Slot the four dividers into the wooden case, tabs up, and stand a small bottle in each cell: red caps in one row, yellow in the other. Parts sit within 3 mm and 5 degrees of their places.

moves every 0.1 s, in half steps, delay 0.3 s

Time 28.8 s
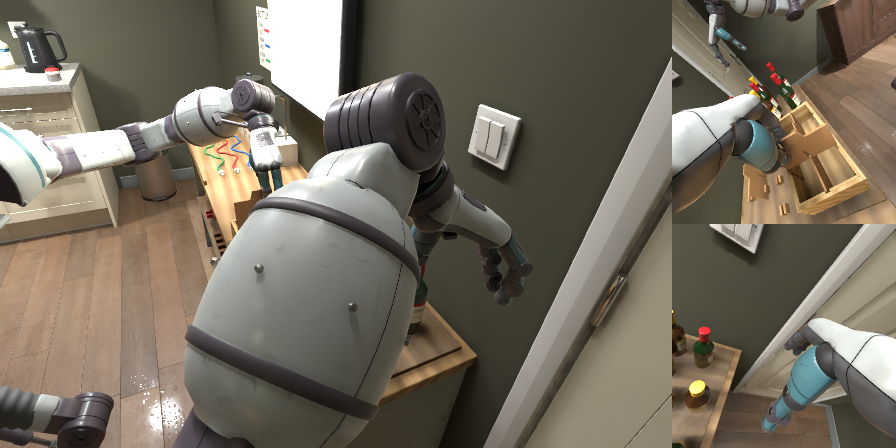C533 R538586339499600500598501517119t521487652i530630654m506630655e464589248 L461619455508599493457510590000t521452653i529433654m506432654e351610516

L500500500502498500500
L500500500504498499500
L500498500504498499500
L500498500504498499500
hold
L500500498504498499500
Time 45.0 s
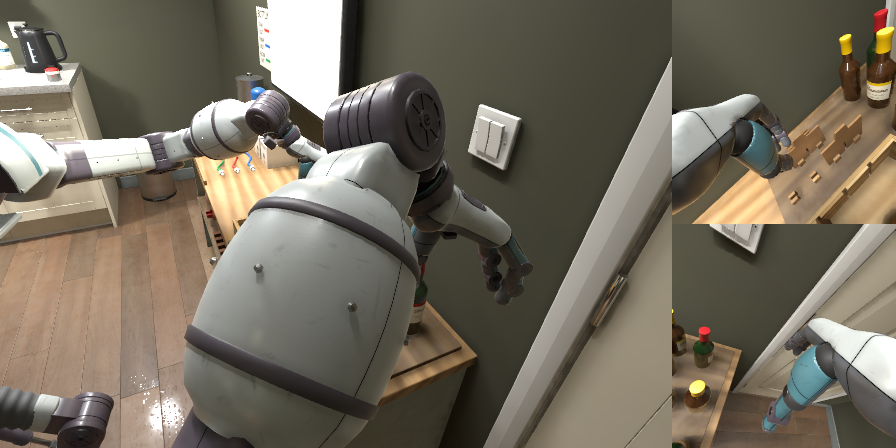C533 R538586339499600500598501517119t521487652i530630654m506630655e464589248 L495623464505600498403505478015t521460653i530425654m506424655e374616509

L515508502502484500500
L508506500502492500500
L504502499502496500500
L500500500
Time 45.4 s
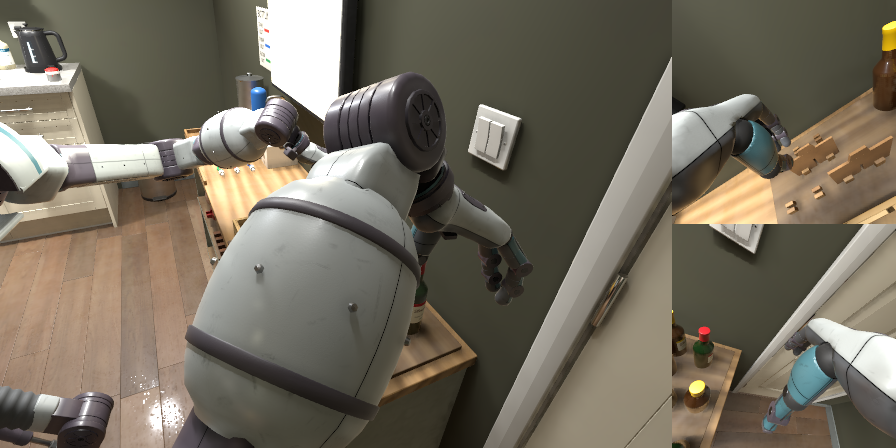C533 R539586339499600500598501517119t521487652i530630654m506630655e464589248 L500625465507600502409507460015t521460653i530425654m506424655e380618506

hold
hold
hold
L500512500
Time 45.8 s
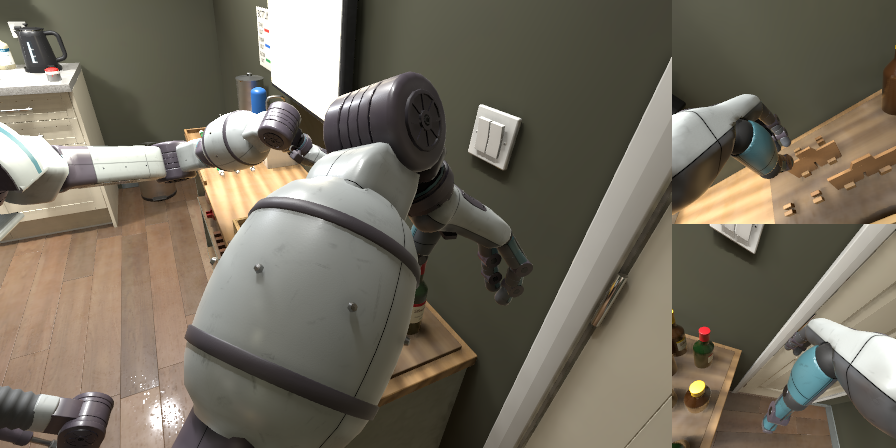C533 R538586339499600500598501517119t521487652i530630654m506630655e464589248 L501626465507600503410507457015t521460653i530425654m506424655e381618505

L500526502
L500542502
L500552502
L500552500
L500544500e486508501
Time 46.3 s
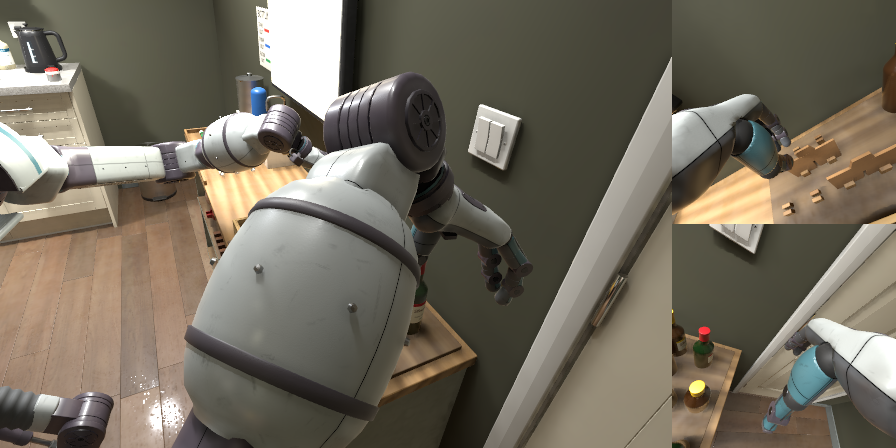C533 R538586339499600500598501517119t521487652i530630654m506630655e464589248 L501628465507600503410507457015t521460653i530425654m506424655e380619505

L500532500
L498520500
hold
L500502500
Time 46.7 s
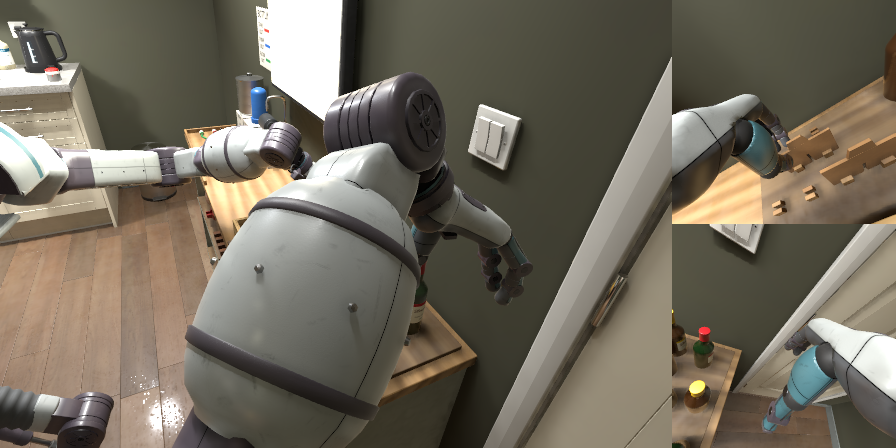C533 R539586339499600500598501517119t521487652i530630654m506630655e464589248 L501639466507600503410507457015t521460653i530425654m506424655e377623505

Lt500499500m500502500
Lt500495500i499503501m500506500
hold
Lt500495500i500505500m500506500
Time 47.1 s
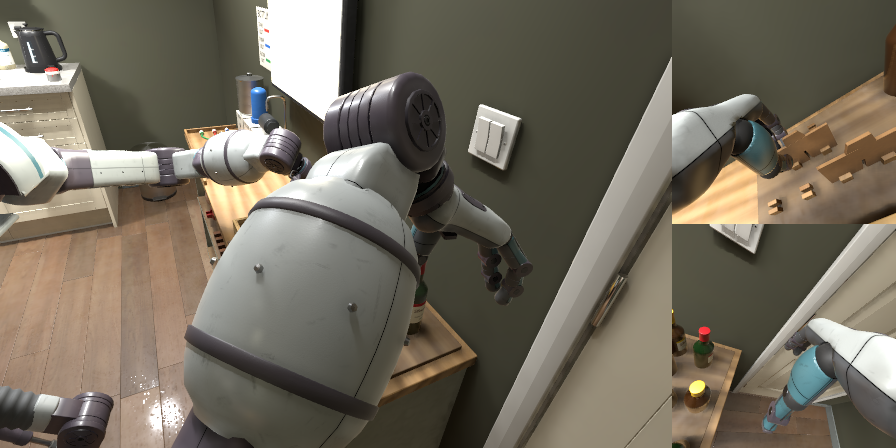C533 R538586339499600500598501517119t521487652i530630654m506630655e464589248 L501641466507600503410507457015t521460653i530425654m506425655e376623505

Lt500496500i500507499m500506499
Lt500496500i500506500m500505500
Lt500501500i500505500m500501500
Lt500497499i500500499m500501499
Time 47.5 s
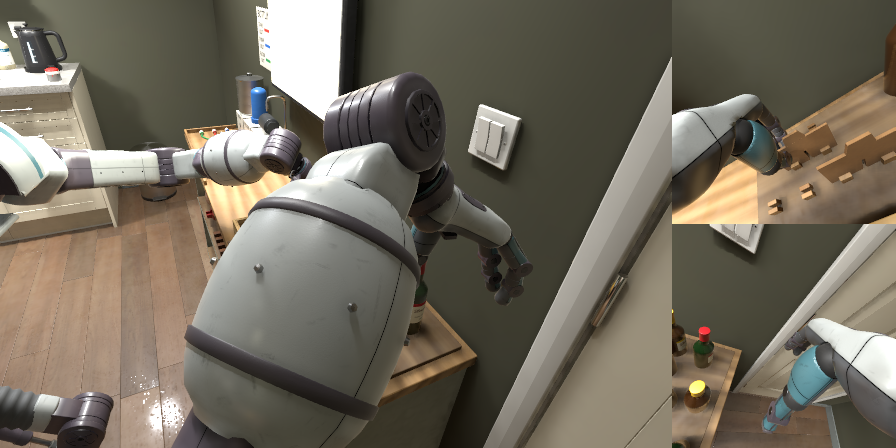C533 R538586339499600500598501517119t521487652i530630654m506630655e464589248 L501641466507600503410507457003t521454653i530430655m506432655e376623505

Lt501493497i500502498m500503498
Lt501488496i500504498m500504498
Li500505498
L500498500
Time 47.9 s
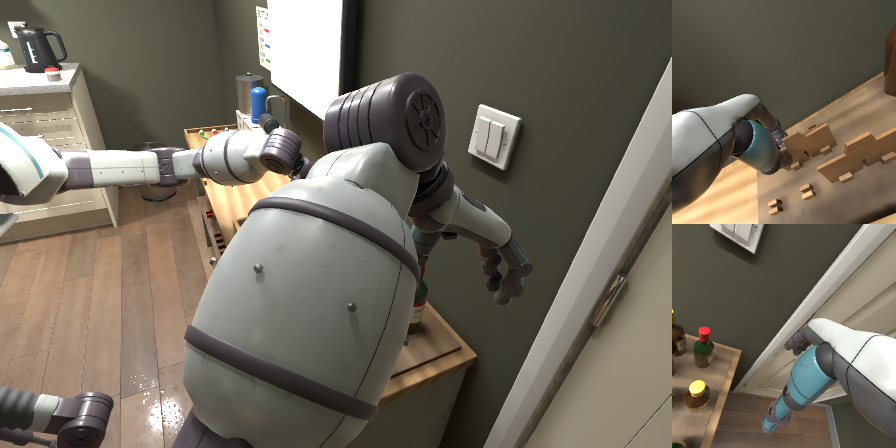C533 R538586339499600500598501517119t521487652i530630654m506630655e464589248 L501641466507600503410507457001t521454653i530432654m506433655e376623505

L500488500
L500472500
L500446498
L499424496500504502500
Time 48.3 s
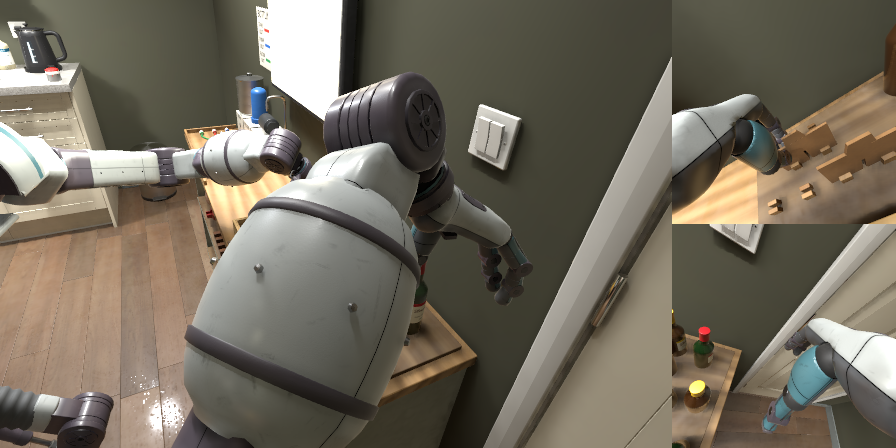C533 R539586339499600500598501517119t521487652i530630654m506630655e464589248 L501640466507600503410507457000t521453653i530433654m505433655e376623505

L494412493502512501500
L489410490502520500500e511462510
L486422487502528500500
L484438484500534500500
